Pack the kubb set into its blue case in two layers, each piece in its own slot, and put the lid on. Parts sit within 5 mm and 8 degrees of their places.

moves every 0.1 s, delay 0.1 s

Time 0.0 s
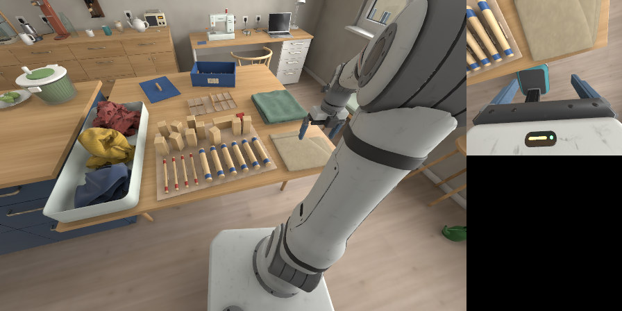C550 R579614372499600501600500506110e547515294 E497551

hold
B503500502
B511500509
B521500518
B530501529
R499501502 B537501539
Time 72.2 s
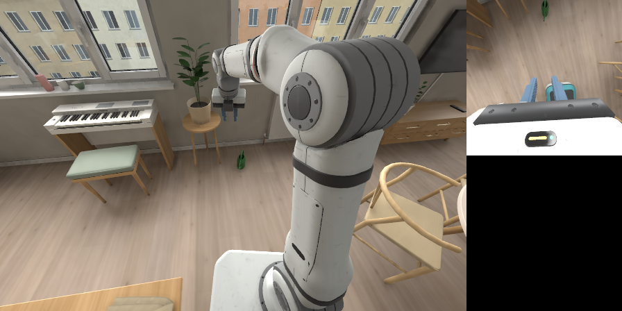C545 R495592395501597525600500495030e528519296 E503546

B509482512
B512482517
R500500500 B515482524
B518483532
R499500500 B522483542
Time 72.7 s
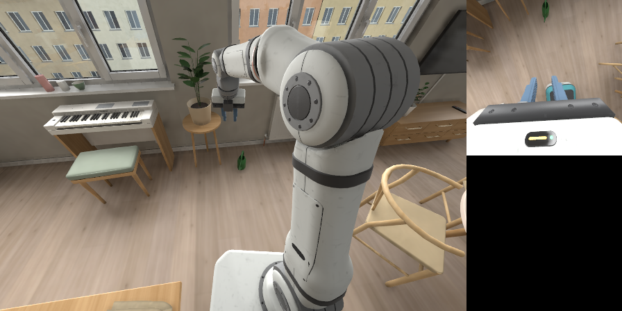C545 R495592395501597525600500495030e528519296 E503546

B525484553
B529485562
R499500500500499500500 B532487570
B535488576
B537489581
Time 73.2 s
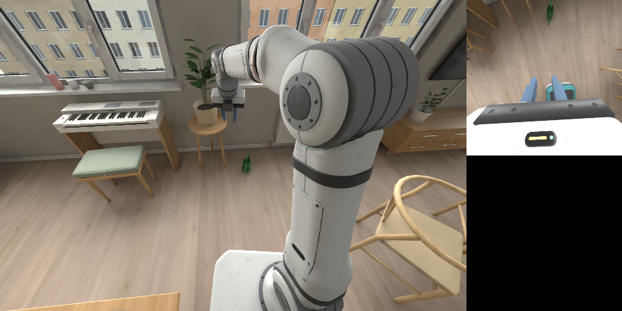C545 R494592395501597525600500496030e528519296 E503546

B540491584
R499500500 B542493588
B544495593
B545497597
B547500598
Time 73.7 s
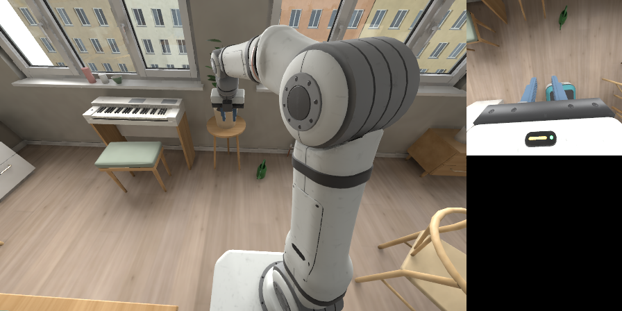C545 R494592395501597525600500496030e528519295 E503546

B549502599
B552505599
B553507597
B554509595
B554511589
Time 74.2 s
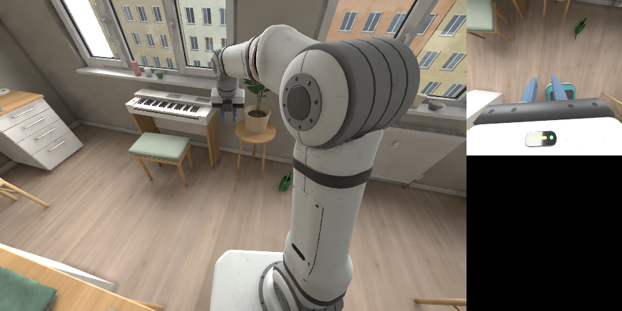C545 R494592395501597525600500496030e528519295 E503546

B556514584
B556515576
B555515567
B556518562
B556520558
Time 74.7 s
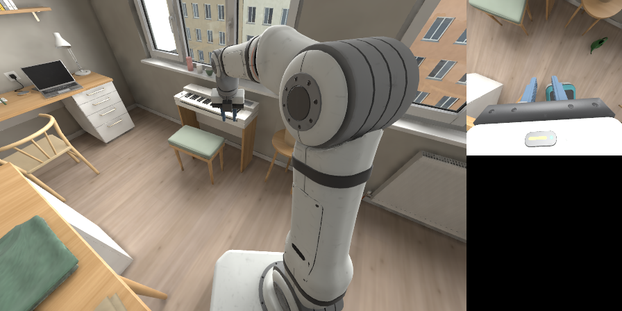C545 R494592395501597525600500496030e528519296 E503546

B556520558
B557522558
B559524556
B557524557
B556524557
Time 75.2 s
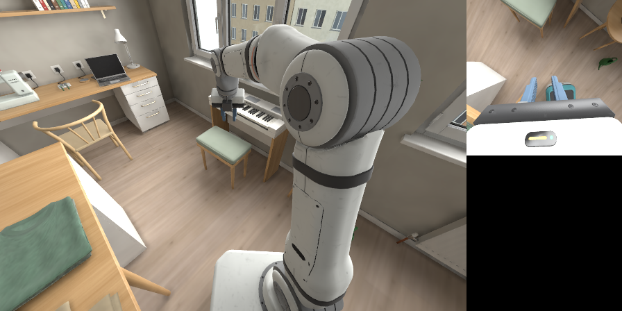C545 R494592395501597525600500496030e528519295 E503546

B557527552
B555528551
B552526549
B550528546
B547530543
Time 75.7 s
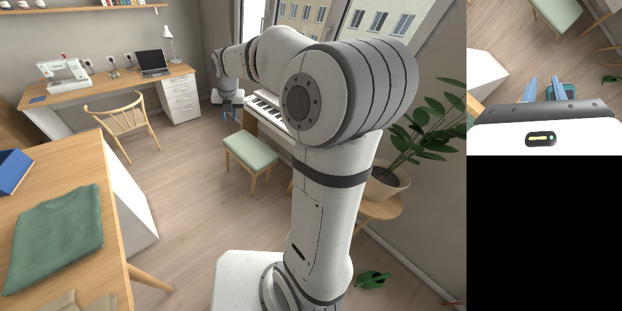C545 R494592395501597525600500496030e528519296 E503546

R498503503 B543530544
B541531543
B540533535
B536533534
B532533532
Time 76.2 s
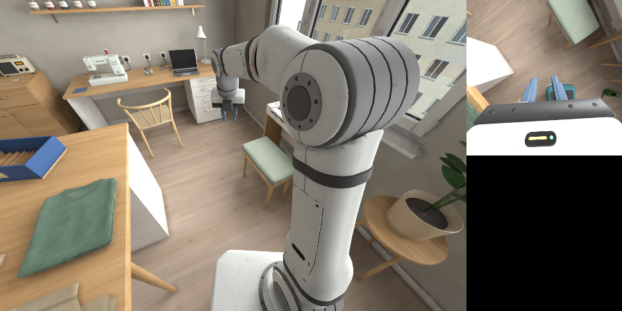C545 R494592395501597525600500496030e528519295 E503546

B529535526
B526536522
B522536519
B519537514
B515538508
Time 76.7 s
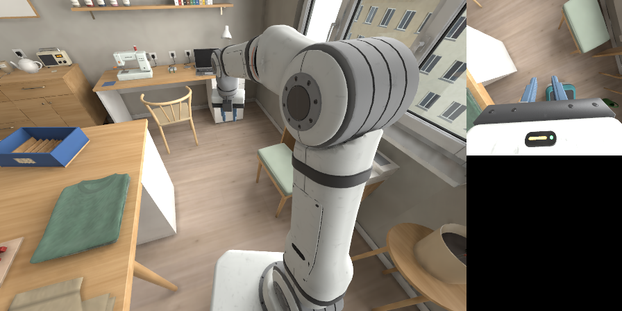C545 R494592395501597525600500496030e528519295 E503546

B511539504
B508539498
R501499499 B504540493
R501500500500501500500 B500540489
hold
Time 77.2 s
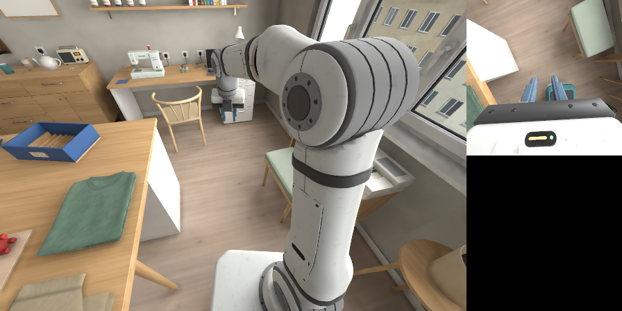C545 R494592395501597525600500496030e528519295 E503546

R500499499
hold
hold
hold
hold
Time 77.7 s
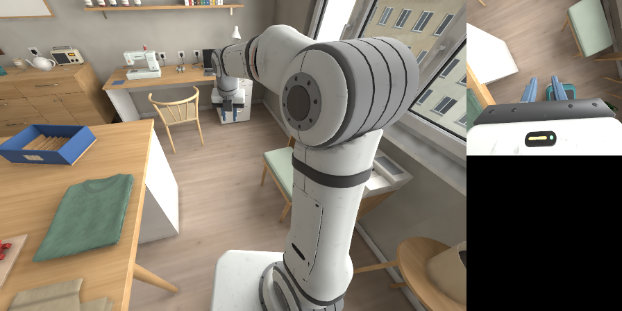C545 R494592395501597525600500495030e528519295 E503546

B501500501
B504500503
B506500512
B509501519
B516502521
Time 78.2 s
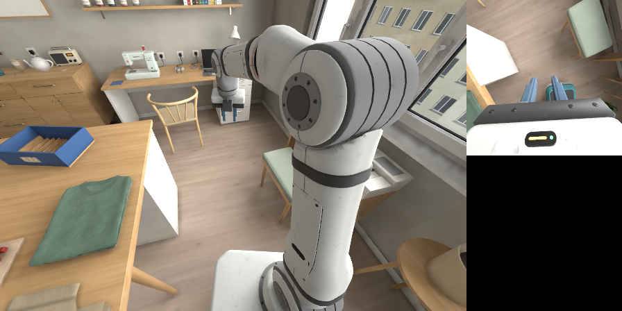C545 R494593395501597525600500495030e528519295 E503546

B522502524
B528502526
B532502528
R499500500 B536503531
R499501501 B540503535
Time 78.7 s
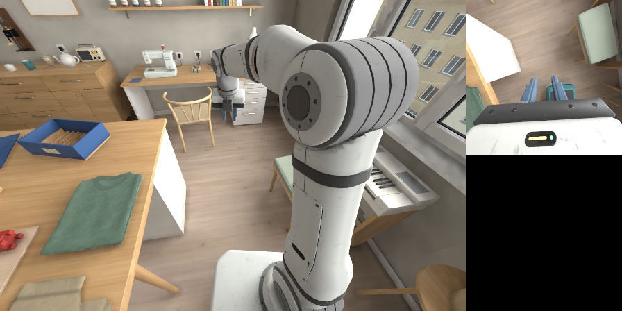C545 R494592395501597525600500495030e528519296 E503546

B544503539
B546504543
B549505547
R499500500 B551506549
B552506549
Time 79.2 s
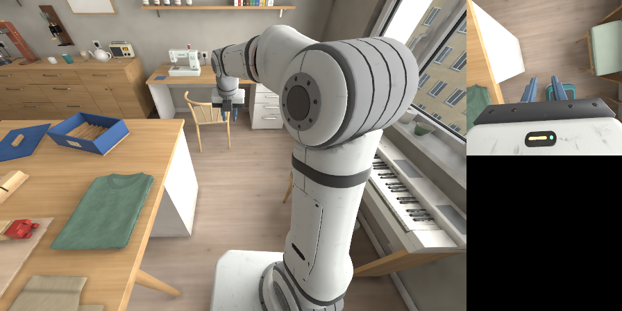C545 R494592395501597525600500495030e528519296 E503546

B553507550
B553508548
B553509546
B551509546
B550511545
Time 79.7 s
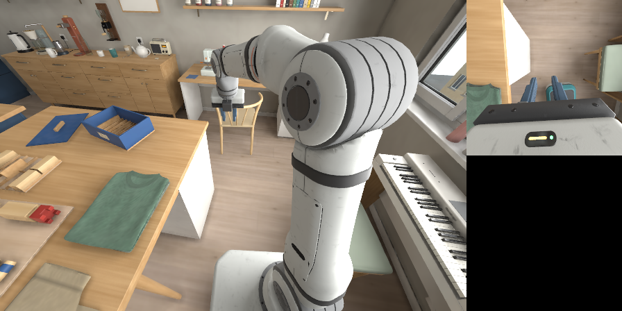C545 R494592395501597525600500495030e528519295 E503546

B549512541
B547513539
B545514537
B542515533
B539516530
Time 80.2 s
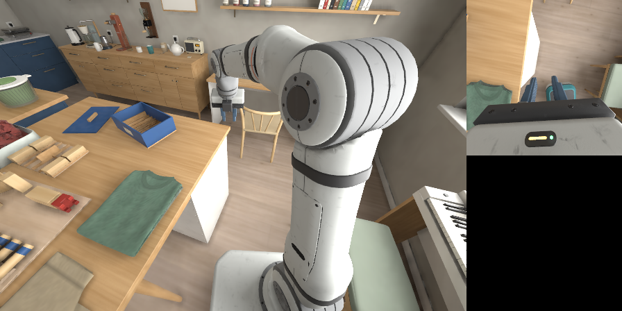C545 R494592395501597525600500495030e528519296 E503546

B535516528
B531517523
B527518515
R502500500 B523518510
R500500500 B519519504
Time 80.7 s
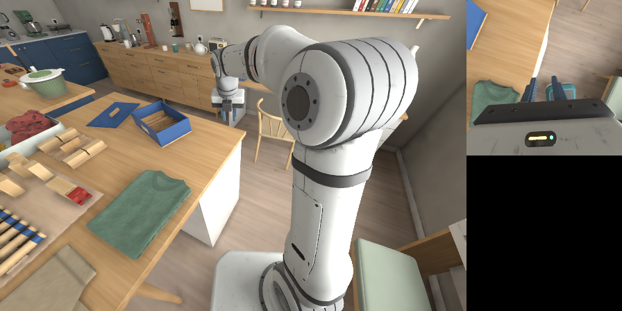C545 R494592395501597525600500495030e528519296 E503546

R500499499 B514519498
B509520492
B506520493
B507520501
B508520512
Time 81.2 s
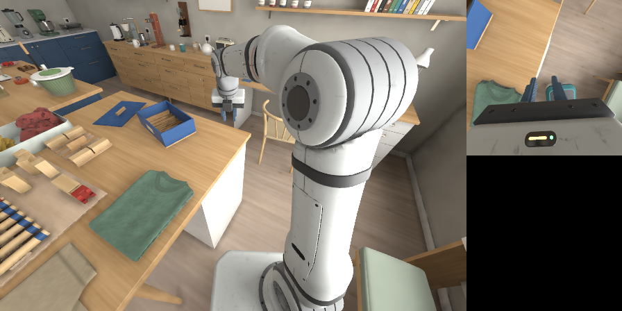C545 R494592395501597525600500495030e528519296 E503546

B510520524
R499500499 B513520537
B516521546
B518521553
R500500500 B520521562
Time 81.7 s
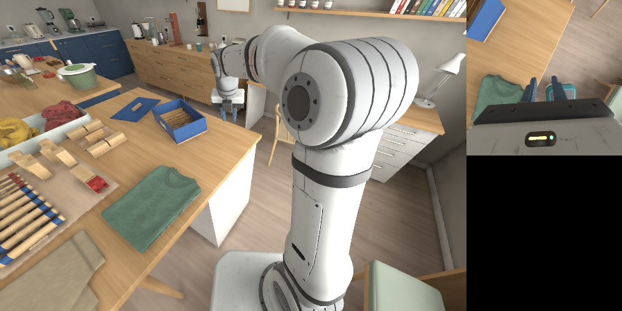C545 R494592395501597525600500495030e528519296 E503546

B523522567
B524523575
R499500500 B525523582
B527526588
R498500500 B529528589
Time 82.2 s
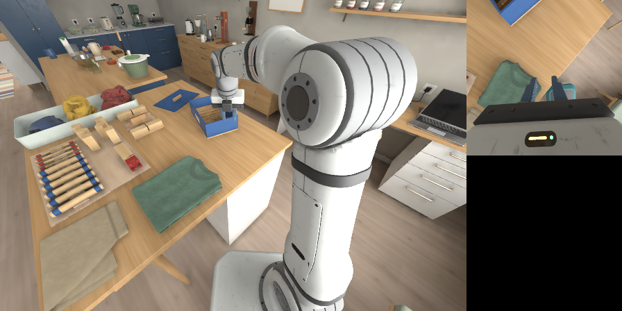C545 R494592395501597525600500495030e528519296 E503546

B527526591
B524526591
B525531582
B523532581
B520530580
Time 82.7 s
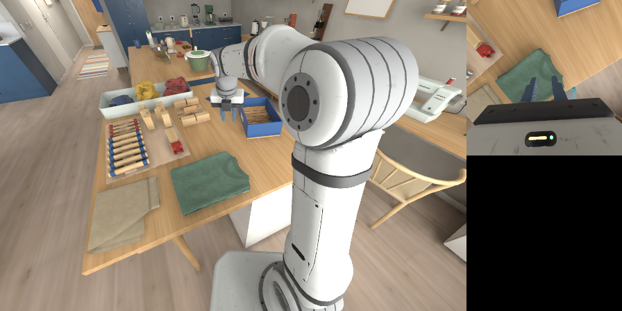C545 R493592395501597526600501495030e527519296 E503546

B523535570
R499501504 B522538562
B517533557
R506495495 B514534554
B512539542
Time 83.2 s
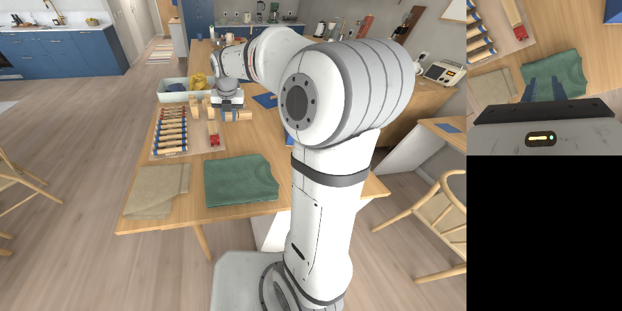C545 R494593395501597525600500495030e528519295 E503546

B508539539
R501500499 B505538533
B503541519
B500542509
R500501501
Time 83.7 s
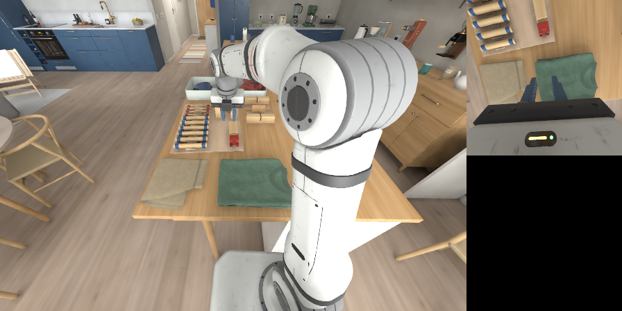C545 R494592395501597526600500495030e528519296 E503546

R503498498
hold
hold
hold
hold
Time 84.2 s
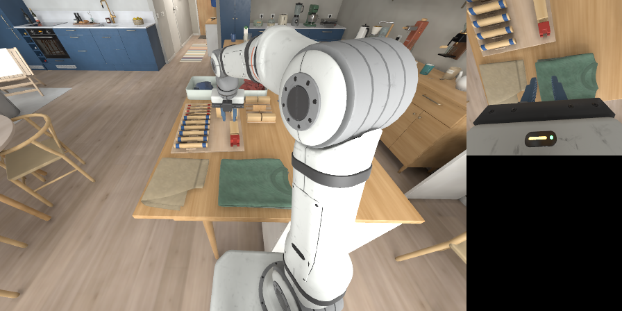C545 R494592395501597525600500495030e528519296 E503546

hold
B501500500
B506500500
B516500501
B526500502
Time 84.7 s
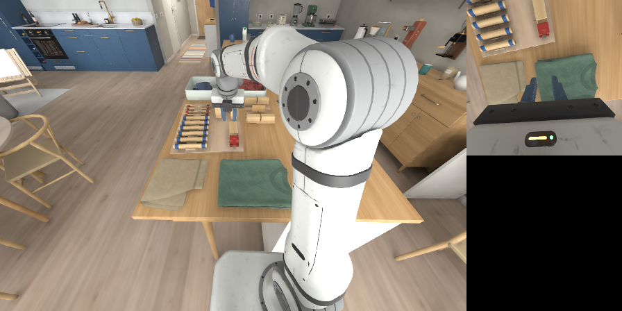C545 R494592395501597525600500495030e528519296 E503546

B532499496
B530499495
B523499495
B512499495
hold
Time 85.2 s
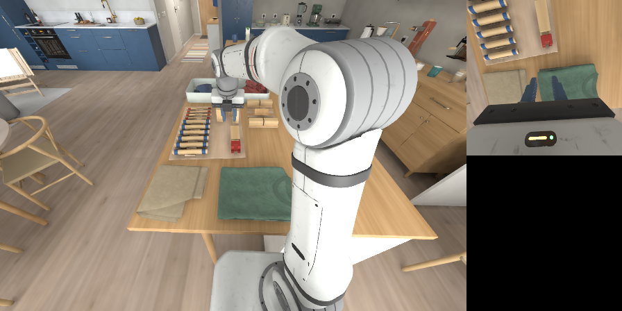C545 R494593395501597525600500495030e528519295 E503546

hold
hold
hold
hold
hold
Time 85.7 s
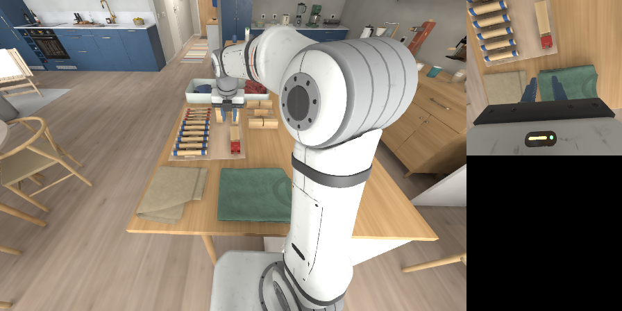C545 R494592395501597525600500495030e528519296 E503546

R514505505500500500510 B500500500
R530510511500501500500
R546516517501502500500
R554519520501503500500
R558520521501503500500
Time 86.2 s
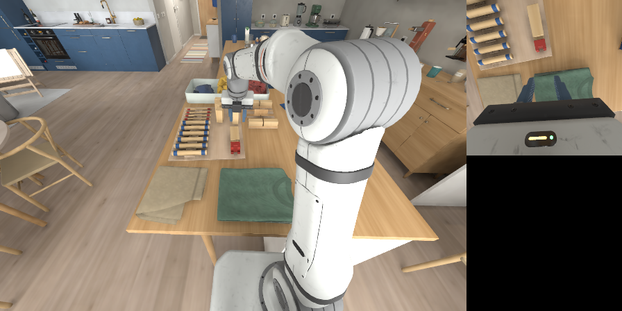C545 R505596400501597526600500494040e531519298 E503546

R559520522501503499500
R560520522502503499500
R559520522502504499500
R559520522502504499500
R559521523501504499500
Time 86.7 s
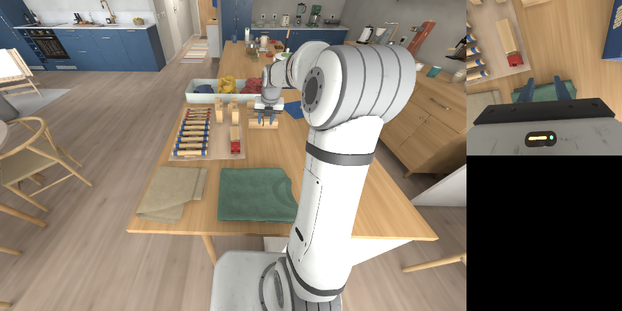C545 R537607412503596528599500488040e539523308 E503546

R560521522501504499500
R560521522502504499500
R559520522502504499500
R558520523502504499500
R559520523502503499500
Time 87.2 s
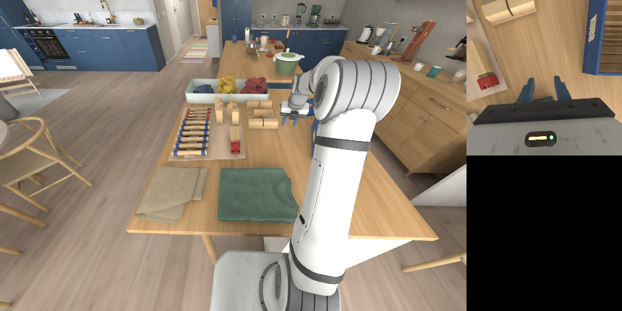C545 R568618425506595530598500481040e550531321 E503546

R559520522502503500500
R559520522502504500500
R559521523502504499500
R558522523501503499500
R555520522501502499500
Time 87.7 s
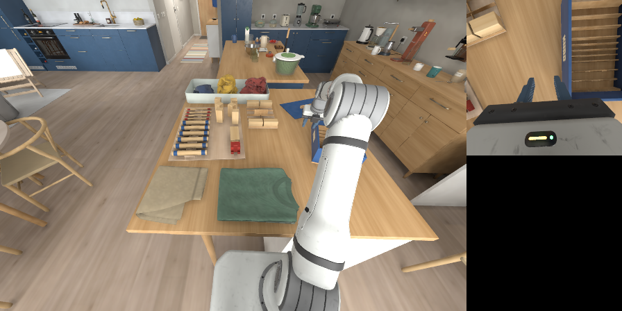C545 R600630438508594532597500475040e566546335 E503546

R543516517501502499500
R529511512
R515505507
R506502503
R501500501501500500500
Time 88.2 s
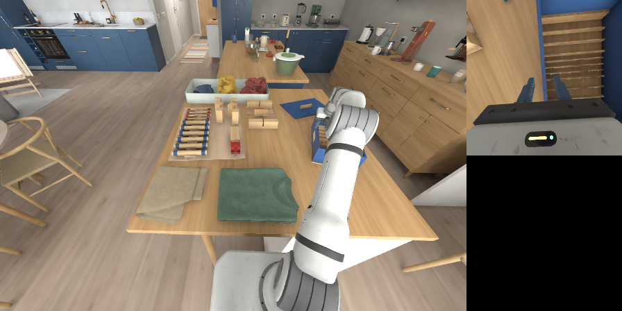C545 R620637446509594532596500472040e577563344 E503546

hold
hold
hold
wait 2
R499514504
R499528509
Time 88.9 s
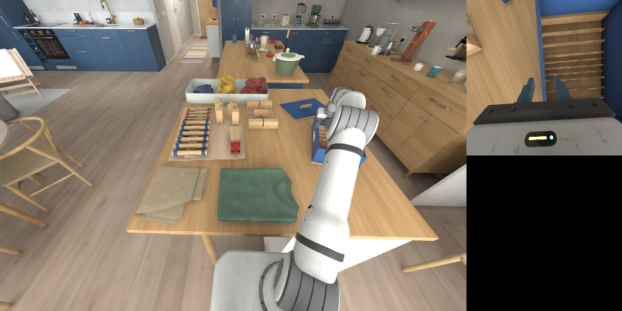C545 R620637446509594533596500472040e577563344 E503546

R500534511
R502531510
R502528509
R503527510
R502523508
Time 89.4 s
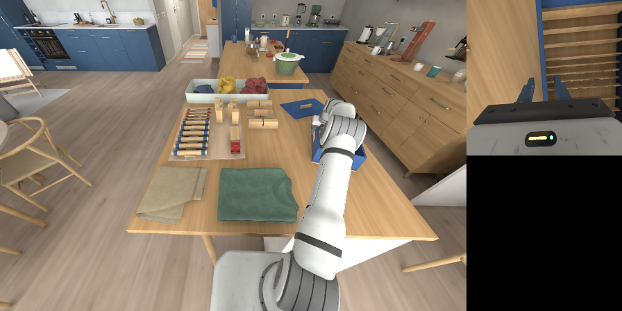C545 R620653451509594533596500472040e579575350 E503546

R502518506500500500460
R501509503
R500504501
R500500500
hold
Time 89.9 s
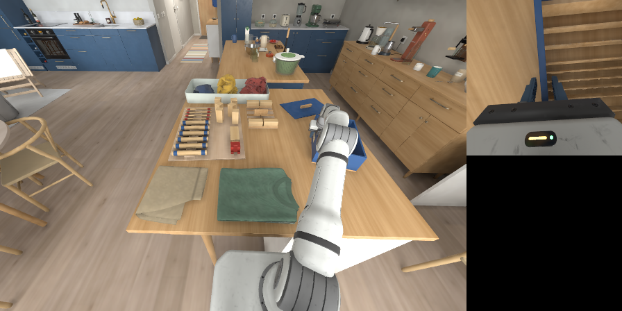C545 R621661454509594533596500472026e580583352 E503546

hold
hold
hold
hold
R491500499500498499500
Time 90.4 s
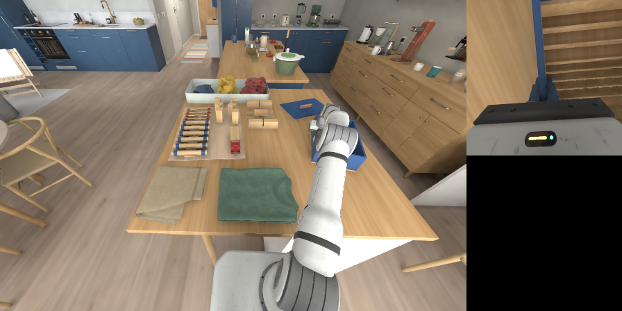C545 R621661454509594533596501471009e580583352 E503546

R480499497500497499500
R468499494500496499500
R461499492500495499500
R457499490500493499500
R455499488499492499500
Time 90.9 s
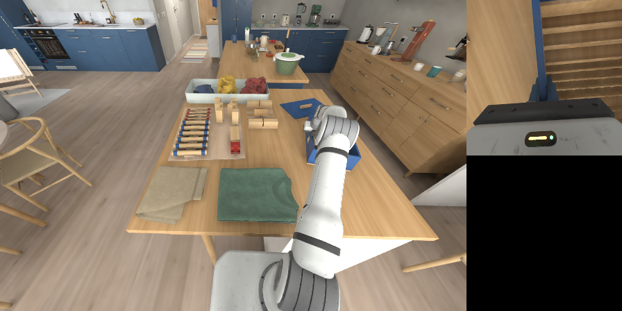C545 R610661452507594534597501477009e574573351 E503546

R456499487499492499500
R456499487499491499500
R457499487498491499500
R457499488498492499500
R456498490498494499500
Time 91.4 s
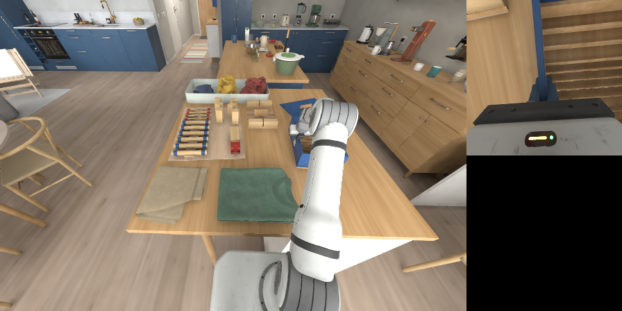C545 R587661445502593536600501493009e564560347 E503546

R456498493498495499500
R458498496
R459498498
R460498500
R460498501
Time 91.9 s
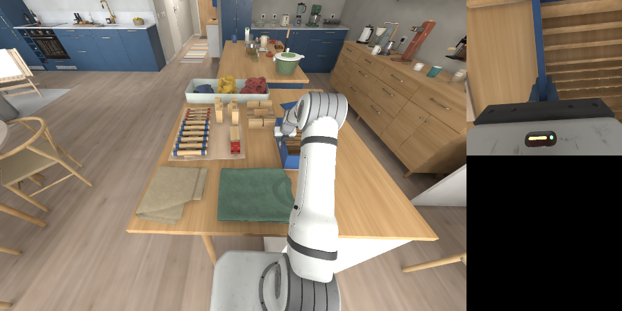C545 R564661442500593536600501499009e553554345 E503546

R461498500
R461498499
R460498500
R460498500
R460498500
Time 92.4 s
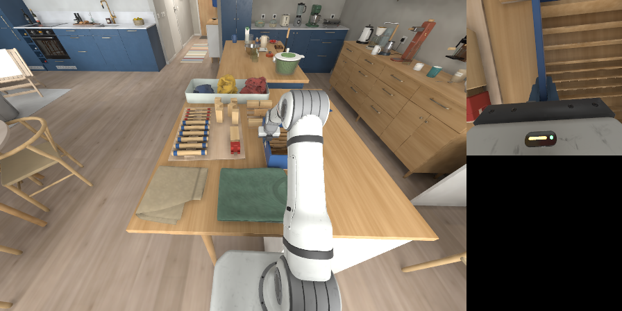C545 R543661442500594535600501499009e542553345 E503546

R462498500
R467498501
R473498500
R479499500
R482499500
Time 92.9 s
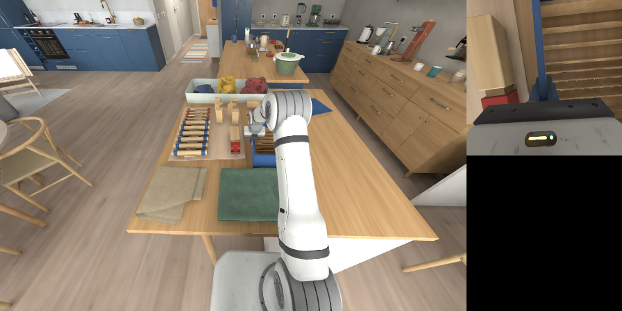C545 R525661442500594534600501499009e533553345 E503546

R485499500
R488500500
R493500500
hold
hold
